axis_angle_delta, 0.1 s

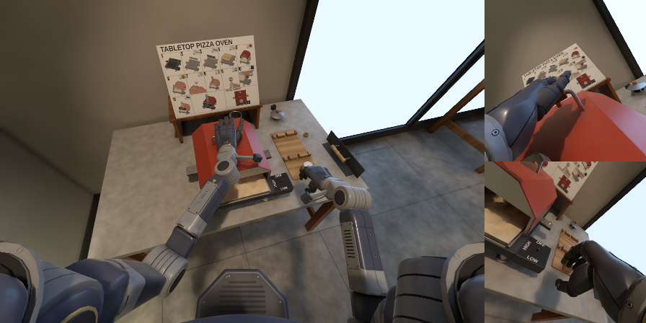R 463 -244 138, 20 3 -98, 96 17 21, 34, tips 15 22 124, 21 71 125, 4 71 125, -13 72 122, -27 74 109. L 650 42 215, 72 -3 -70, -69 -14 -71, 0, tips 64 -96 79, 23 -80 105, 5 -84 111, -13 -78 106, -31 -69 91. Base. Head 0 53. Camera 105 -1 763, 60 0 -80, 0 -100 0

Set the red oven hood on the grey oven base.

right position: 0.0 0.0 0.0; gripper: 3.4; thumb: 0.0 0.0 0.0; index: 0.0 0.0 0.0; middle: 0.0 0.0 0.0; ring: 0.0 0.0 0.0; little: 0.0 0.0 0.0
left position: 0.0 0.1 -0.2; rotation: 0.97 -0.22 -0.02 0.3; thumb: 0.1 0.1 0.1; index: 0.1 0.0 0.0; middle: 0.0 0.0 0.0; ring: 0.0 0.0 0.0; little: 0.0 0.0 0.0
base: 0.0 0.0 0.0
head: 0.1 0.0
